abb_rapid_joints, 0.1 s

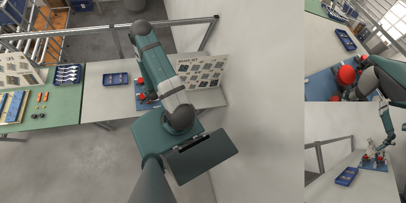R joints -2 65 138 -60 0, 390 26 119, 0 0 -100, 100 3 0, 43, tips 15 6 125, 15 84 126, 6 43 74. Torso joints 925. Base. Head -25 68. Camera -8 149 1002, 34 -16 -93, -42 -91 0
MoveAbsJ [-1.8,65.0,138.2,-60.1,0.3], vmax, fine, tool0;
g_MoveTo 43.1;
Set_thumb [15.2,5.8,124.6];
Set_index [14.8,84.3,125.7];
Set_middle [6.3,43.4,74.4];
Set_torso [925.4];
Set_base [0.0,0.0,0.0];
Set_head [-25.1,68.1];

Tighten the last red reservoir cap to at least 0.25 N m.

MoveAbsJ [-1.7,64.8,138.1,-59.9,0.1], vmax, fine, tool0;
g_MoveTo 45.9;
Set_thumb [15.3,5.3,124.6];
Set_index [15.4,87.7,125.8];
Set_middle [6.3,43.4,74.5];
